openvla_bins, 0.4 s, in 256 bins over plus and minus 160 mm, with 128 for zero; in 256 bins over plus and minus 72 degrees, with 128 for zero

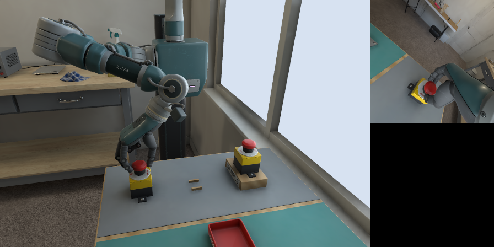R -124 108 638, -1 90 44, -95 13 -28, 35, tips 16 20 124, 24 69 125, 6 70 126, -10 43 56, -22 42 51. Base. Camera 465, 0 -90 -44

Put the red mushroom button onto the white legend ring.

129 127 129 128 59 94 131 128 122 128 128 134 128 128 135 128 128 127 133 128 126 131 128 128 128
